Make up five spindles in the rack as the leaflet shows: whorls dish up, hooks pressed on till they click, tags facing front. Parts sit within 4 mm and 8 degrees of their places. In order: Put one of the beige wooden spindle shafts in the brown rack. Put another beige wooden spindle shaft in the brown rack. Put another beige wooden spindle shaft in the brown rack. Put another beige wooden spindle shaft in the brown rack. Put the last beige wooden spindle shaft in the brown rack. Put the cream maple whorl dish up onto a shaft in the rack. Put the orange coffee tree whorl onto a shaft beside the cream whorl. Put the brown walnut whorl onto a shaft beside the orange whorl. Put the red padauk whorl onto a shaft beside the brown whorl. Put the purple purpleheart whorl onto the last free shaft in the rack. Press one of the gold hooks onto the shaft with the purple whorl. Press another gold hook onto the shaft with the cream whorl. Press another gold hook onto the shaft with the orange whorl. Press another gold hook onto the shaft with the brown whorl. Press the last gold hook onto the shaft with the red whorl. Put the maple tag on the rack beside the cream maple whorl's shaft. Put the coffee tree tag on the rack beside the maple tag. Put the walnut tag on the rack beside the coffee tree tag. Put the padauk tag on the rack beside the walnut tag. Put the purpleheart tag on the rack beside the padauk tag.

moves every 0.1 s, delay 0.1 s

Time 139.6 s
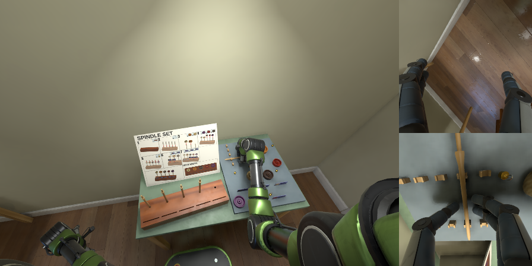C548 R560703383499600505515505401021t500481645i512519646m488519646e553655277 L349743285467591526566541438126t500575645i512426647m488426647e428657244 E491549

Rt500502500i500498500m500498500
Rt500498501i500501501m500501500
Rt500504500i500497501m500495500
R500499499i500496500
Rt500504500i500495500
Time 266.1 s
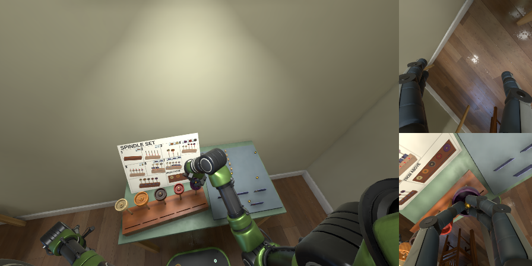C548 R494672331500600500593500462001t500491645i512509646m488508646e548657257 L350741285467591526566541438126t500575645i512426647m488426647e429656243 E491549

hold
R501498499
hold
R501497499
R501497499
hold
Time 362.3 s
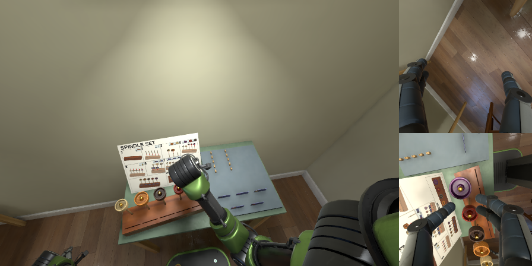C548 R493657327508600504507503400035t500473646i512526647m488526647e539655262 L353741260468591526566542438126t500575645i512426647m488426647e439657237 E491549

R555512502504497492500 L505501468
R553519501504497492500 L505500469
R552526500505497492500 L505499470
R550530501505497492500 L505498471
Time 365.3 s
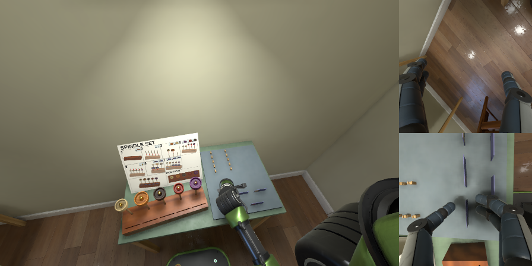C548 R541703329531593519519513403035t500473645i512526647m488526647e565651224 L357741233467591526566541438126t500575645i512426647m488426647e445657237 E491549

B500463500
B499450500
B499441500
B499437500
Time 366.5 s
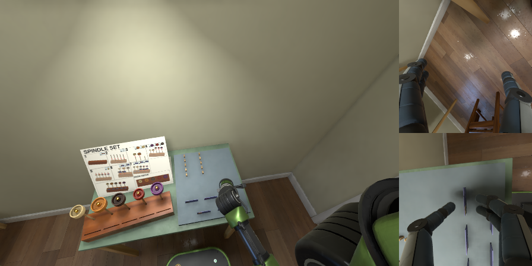C548 R536704331531593519521513403035t500473645i512526647m488526647e562652226 L353742232467591525567542439126t500575645i512426647m488426647e441657237 E491549

hold
hold
Ri500499500m500499500
hold
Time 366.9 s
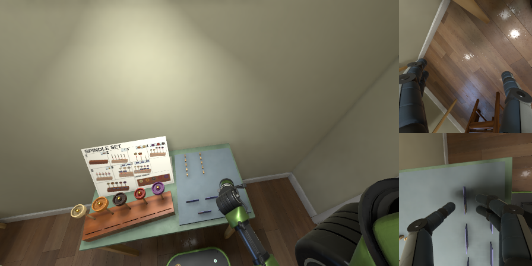C549 R543710331531593519522513403035t500473645i512526647m488526647e570658227 L361748230467591525568542439126t500575645i512426647m488426647e450664237 E491549

hold
Ri500499500m500499500
hold
Ri500499500m500499500
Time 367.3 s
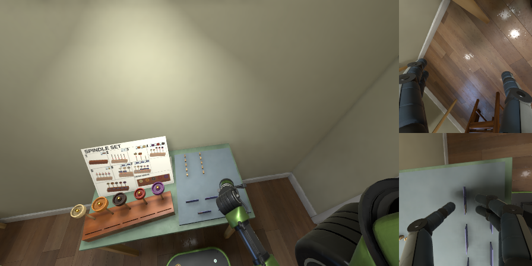C549 R543710331531593519522513403034t500473645i512525647m488525647e570658227 L361748230467591525568541439126t500575645i512426647m488426647e450664237 E491549

Ri500499500m500499500
hold
Ri500499500m500499500
Ri500499500m500499500
hold
Ri500499500m500499500
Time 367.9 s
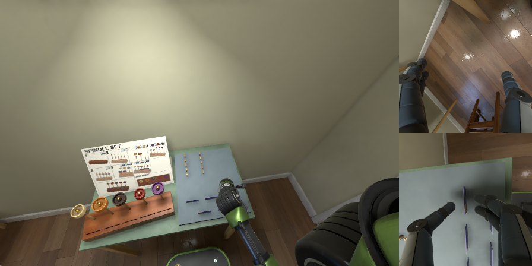C549 R543710331531593519522513403033t500473645i512523647m488523647e569658227 L361748230467591525568542439126t500575645i512426647m488426647e450664237 E491549

Ri500499500m500499500
hold
Ri500499500m500499500
Ri500499500m500499500
hold
Ri500499500m500499500
Ri500499500m500499500
Ri500499500m500499500
Ri500499500m500499500
Ri500499500m500499500
Ri500499500m500499500
Ri500499500m500499500
Ri500499500m500499500
Ri500499500m500499500
Ri500499500m500499500
Ri500496500m500497500
R500501500500500501500
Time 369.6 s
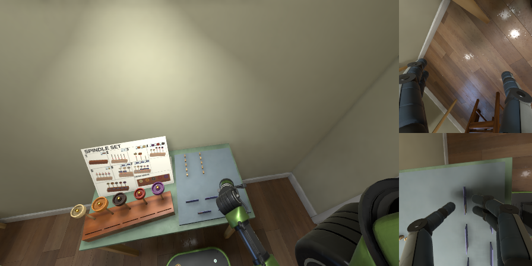C549 R543710331531593519522513403029t500473645i512519646m488519646e569658227 L361748230467591525568542439126t500575645i512426647m488426647e450664237 E491549

R500503500499500502500i500496500m500497500
R499506500499500504500i500496500m500496500
R498509500498500505500i500496499m500496500
R498513500497501507500i500495499m500496500
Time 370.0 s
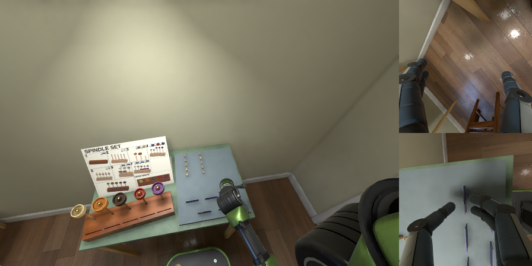C549 R542711331528594519521513403024t500473645i512514647m488515646e569658227 L361748230467591525568542439126t500575645i512426647m488426647e450664237 E491549

R498516500496501509500i500495499m500495499
R497518500497501508500i500496499m500495499
R497520500498500506500i500495499m500495499
R498518500i500495499m500495499
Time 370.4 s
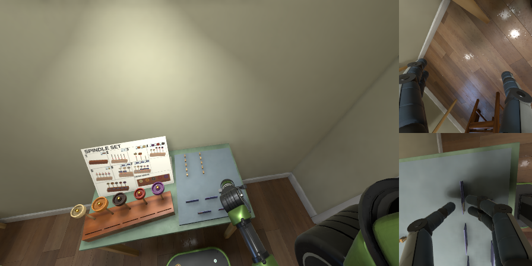C549 R541717331520597514519510402019t500473645i512509645m488510646e567659226 L361748230467591525568542439126t500575645i512426647m488426647e450664237 E491549

R500516499m500495499
R500511499
R501508499
hold
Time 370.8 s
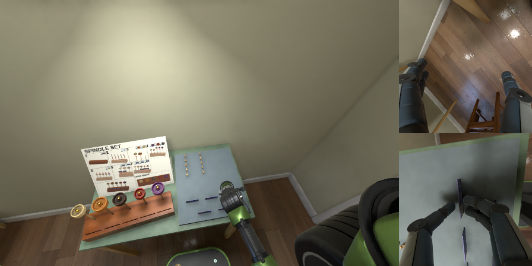C549 R541722331518597514519510402014t500473645i512505644m488505645e566659227 L361748230467591525568541439126t500575645i512426647m488426647e450664237 E491549

hold
hold
Rt500505501i500495498m500496498
Rt500504501
Rt500505501i500496498m500496498
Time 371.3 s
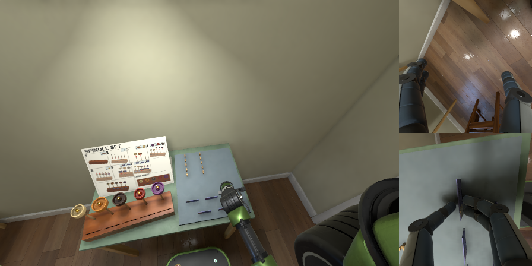C549 R541723331518597514519510402010t500475646i512502644m488503644e566659227 L361748230467591525568542439126t500575645i512426647m488426647e450664237 E491549

Rt500506499i500498498m500497498
Rt500507499
Ri500499498m500498498
Ri500499498
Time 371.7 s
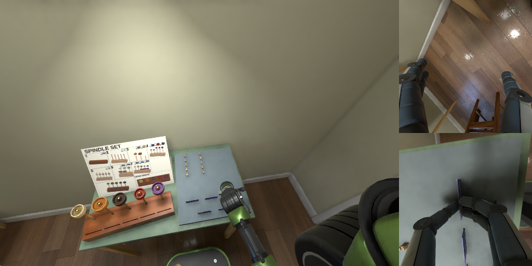C549 R541723331518597514519510402000t500482646i512499641m488499642e566659227 L361748230467591525568542439126t500575645i512426647m488426647e450664237 E491549

Rt500504499i500498498m500499498
Rt500505499i500497498m500498498
Rt500506499i500496497
Rt500506499i500495497m500497498
Rt500506498i500494496m500496497
Rt500506498m500495497
Rt500506497m500494496
hold
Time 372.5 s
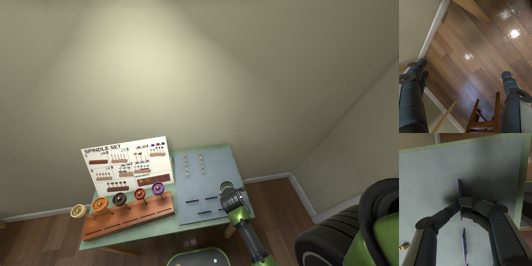C549 R541723331518597514519510402000t500484646i512498639m488498640e566659227 L361748230467591525568541439126t500575645i512426647m488426647e450664236 E491549

R500500498
hold
hold
hold
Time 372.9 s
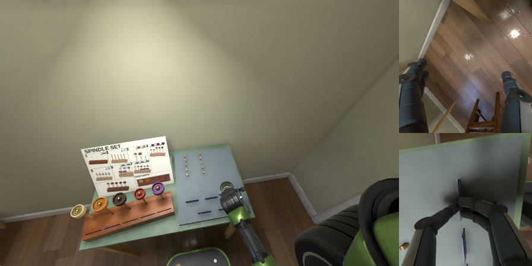C549 R541723331518597514519510402000t500484645i512498639m488498639e566659226 L361748230467591525568541439126t500575645i512426647m488426647e450664236 E491549

Rt500495500i500504503m500504503
Rt500496499i500505503m500505503
Ri500506503m500506503
Rt500496499i500504502m500504502
Rt500496501i500502502m500502502
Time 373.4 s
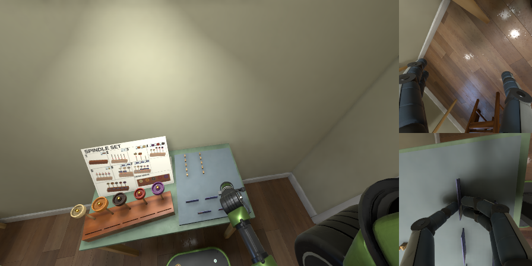C549 R541723330518597514519510402006t500480645i512502642m488502642e566659226 L361748230467591525568542439126t500575645i512426647m488426647e450664237 E491549

Rt500497501i500500501
Ri500500501
Rm500500501
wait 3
R500499500501500500500
R500500500502500500500
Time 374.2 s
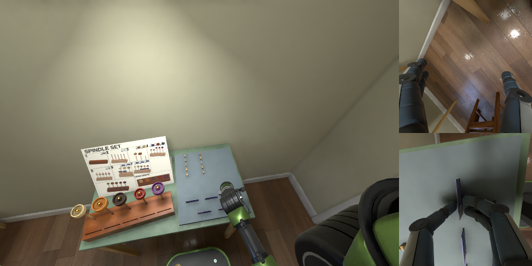C549 R541723331518597514519510402011t500476645i512504644m488504644e566659226 L361748230467591525568542439126t500575645i512426647m488426647e450664237 E491549

R500500500504499500500
R500501500504499501500
R500501501504499501500
R501501500503500501500
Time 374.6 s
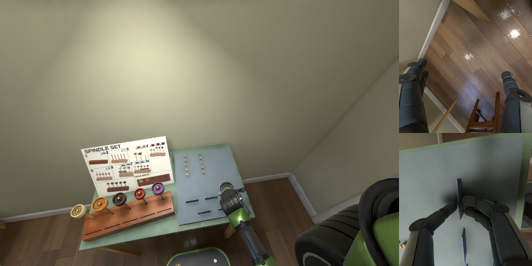C549 R540723331518597517520514403011t500476645i512504644m488504644e567658225 L361748230467591525568541439126t500575645i512426647m488426647e450664237 E491549

R501500500503500500500
R501500500
hold
hold
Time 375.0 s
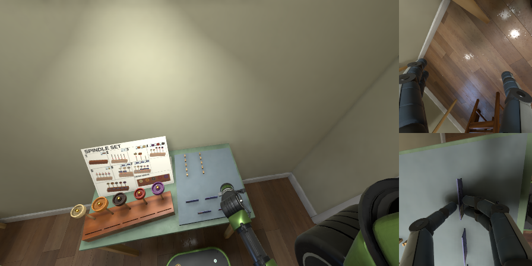C549 R541723331517596521520517404011t500476645i512504644m488504644e568658224 L361748230467591525568542439126t500575645i512426647m488426647e450664237 E491549

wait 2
Rt500504501i500497498m500498498
Rt500503501
Rt500503501m500498498
Rt500504501m500498499
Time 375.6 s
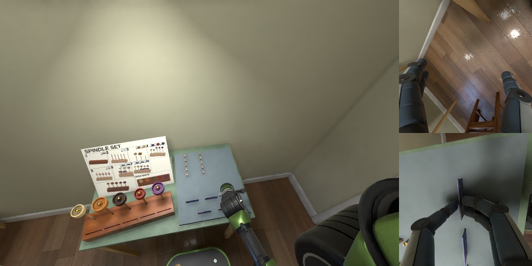C549 R541723331517596521520517404007t500478646i512502642m488502643e568658224 L361748230467591525568542439126t500575645i512426647m488426647e450664237 E491549

Rt500505500
Rt500506500
Rt500506499
Rt500506499
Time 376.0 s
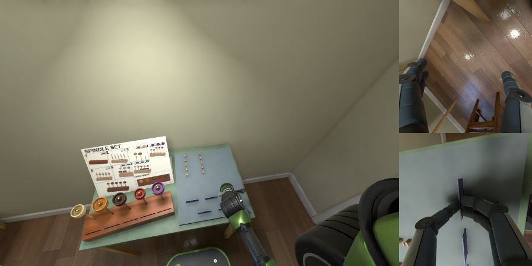C549 R541723331517596521520517404001t500483647i512501642m488501642e568658224 L361748230467591525568542439126t500575645i512426647m488426647e450664237 E491549

Rt500507498
Rt500508498m500499499
Rt500509497i500499500
Rt500509496i500498499
Rt500509496i500497498m500498498
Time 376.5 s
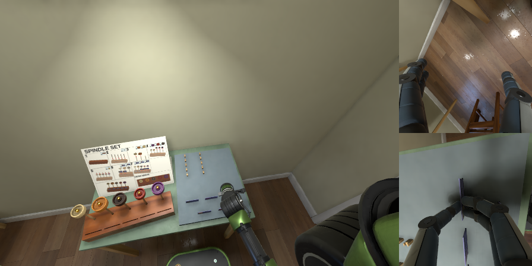C549 R540723331517596521520517404000t500488646i512502642m488502642e568658224 L361748230467591525568541439126t500575645i512426647m488426647e450664236 E491549

Ri500496498m500497498
R501499498
R501498498
R501496498
R501494498
R500492498
R500491498
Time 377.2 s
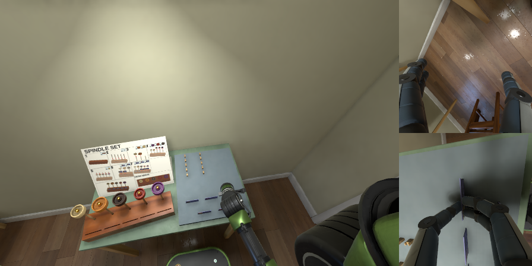C549 R539714331518596521519517403000t500488646i512502642m488502642e564650224 L358740232467591525567541439126t500575645i512426647m488426647e447655237 E491549

R500489499
R500488499
R501487500
R501485500
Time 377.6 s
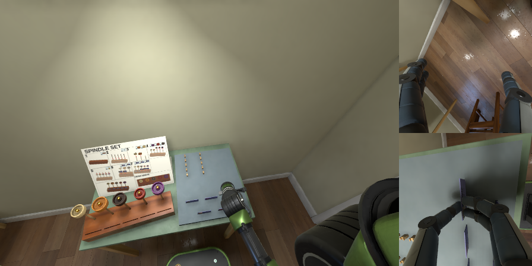C549 R541719331517596521520517404000t500488646i512502642m488502642e568658224 L361748230467591525568542439126t500575645i512426647m488426647e450664237 E491549

R501486500
R501487499
R501490499
R501492499
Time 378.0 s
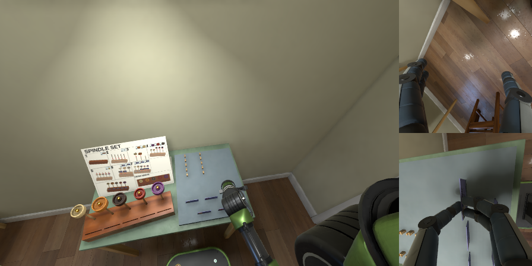C549 R541714331517596521520517404000t500488646i512502642m488502642e568657223 L361748230467591525568542439126t500575645i512426647m488426647e450664237 E491549

hold
hold
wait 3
R497498499 L499499499
R492496498 L496498499
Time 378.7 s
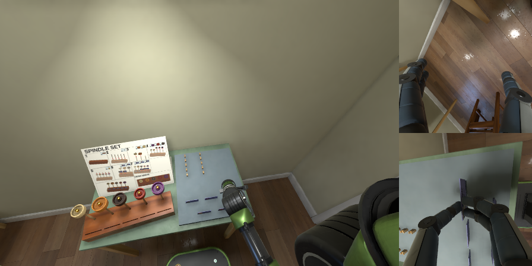C549 R541713331517596521520517404000t500488646i512502642m488502642e568657223 L361748230467591525568542439126t500575645i512426647m488426647e450664237 E491549

R484491494 L492496498
R475486491 L488494498
R466482487500499500500 L484492497
R458481484 L481491497
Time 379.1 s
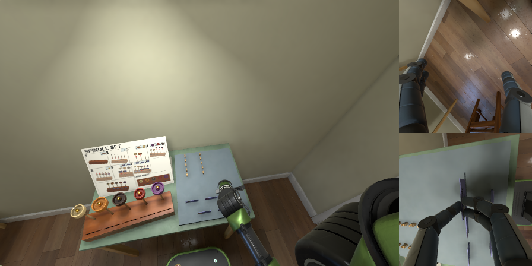C549 R535709329517596521520517404000t500488646i512502642m488502642e571657225 L358747230467591525568542439126t500575645i512426647m488426647e448664236 E491549

R451484481500498501500 L476489497
R447488479 L474488496
R445493477500498501500 L470486496
R444496476500498500500 L470485495
